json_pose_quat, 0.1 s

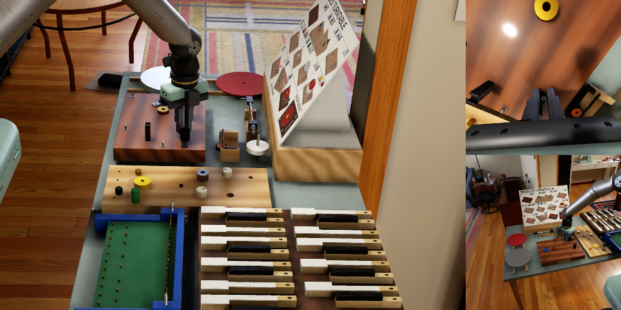R 515 270 825, 0 -1 -100, 83 56 0, 13. Base. Camera 544 -1274 1673, 5 86 -51, 100 -3 5
{"arm": {"position": [0.515, 0.270, 0.825], "rotation": [0.000, 0.470, 0.883, -0.003], "gripper": 0.013}, "base": [0.000, 0.000, 0.000]}

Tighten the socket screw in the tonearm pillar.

{"arm": {"position": [0.514, 0.269, 0.825], "rotation": [0.001, 0.339, 0.941, -0.003]}}
